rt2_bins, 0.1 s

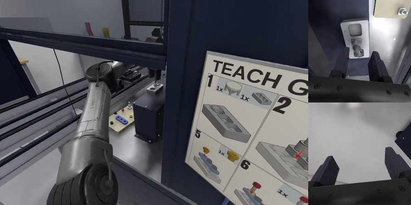R 222 -130 629, 0 0 -100, 0 100 0, 94. L 235 821 1077, 0 0 -100, -62 79 0, 40. Base. Head 85 33. Camera 168 89 1376, 7 84 -54, 100 -9 0

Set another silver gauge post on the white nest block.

0 128 128 128 128 128 128 0 118 134 128 128 128 132 145 128 128 128 128 128
